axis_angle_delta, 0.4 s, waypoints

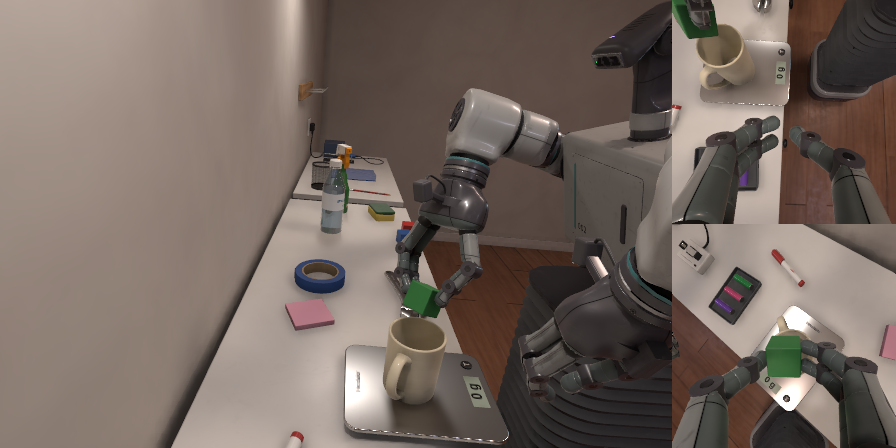R 575 338 183, 23 37 -90, 66 -74 -14, 31, tips 0 -24 145, 12 25 146, -12 24 146. L 465 480 172, 0 -41 -91, -100 0 0, 10, tips 0 14 146, 12 -12 146, -12 -13 147. Camera 700 803 446, 1 -93 -37, -100 -4 8

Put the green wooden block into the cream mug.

right position: -0.1 -0.1 -0.2; rotation: 0.96 -0.26 -0.13 0.2; gripper: 1.7; thumb: 0.0 1.2 -0.4; index: 0.0 -1.1 -0.3; middle: 0.0 -1.0 -0.3
left position: 0.0 0.0 0.1; rotation: 0.11 -0.98 0.17 0.1; gripper: 1.0; thumb: 0.0 0.0 0.0; index: 0.0 0.0 0.0; middle: 0.0 0.0 0.0
